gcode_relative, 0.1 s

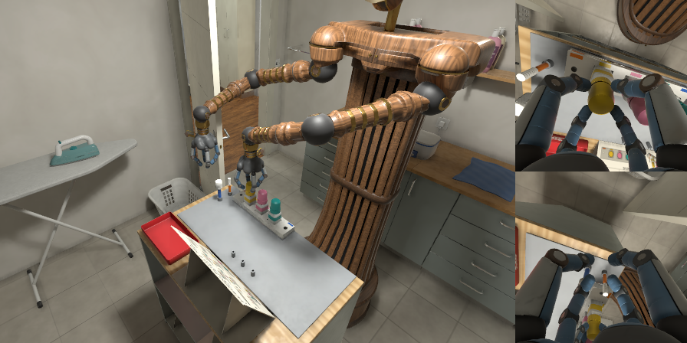R 539 -597 193, 0 0 -100, -92 40 0, 39, tips 0 -29 179, 30 0 179, 0 29 179, -30 0 179. L 460 -323 157, 0 0 -100, -89 46 0, 54, tips 0 36 178, 37 0 179, 0 -37 179, -37 0 179. Base. Camera 1236 554 1058, -56 -60 -57, -74 67 2

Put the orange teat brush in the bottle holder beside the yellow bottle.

T1 G91 G1 X-1.6 Y2.8 Z-1.4 A0.1 B0.0 C2.2 S39.6
T2 G91 G1 X3.0 Y5.7 Z14.2 A0.0 B0.0 C3.6 S54.2
